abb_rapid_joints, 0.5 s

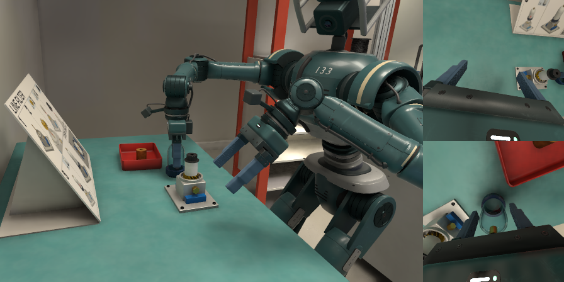R joints 91 25 -94 89 -88 86 77, 488 -84 52, -2 1 -100, -25 -97 0, 68. L joints 47 62 -34 126 -123 79 37, 496 258 150, 67 -15 -73, -22 -98 0, 110. Torso joints 353. Base. Camera 778 801 405, -39 -87 -30, -92 39 6
T_ROB_R: MoveAbsJ [90.9,25.3,-94.5,88.5,-87.9,86.1,77.4], vmax, fine, tool0;
T_ROB_R: g_MoveTo 68.4;
T_ROB_L: MoveAbsJ [46.6,61.9,-34.0,125.7,-123.4,79.2,36.7], vmax, fine, tool0;
T_ROB_L: g_MoveTo 109.8;
Set_torso [352.7];
Set_base [0.0,0.0,0.0];

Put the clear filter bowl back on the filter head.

T_ROB_R: MoveAbsJ [90.4,25.2,-94.8,88.5,-88.4,85.5,77.5], vmax, fine, tool0;
T_ROB_R: g_MoveTo 28.4;
Set_base [-0.1,-0.1,0.0];
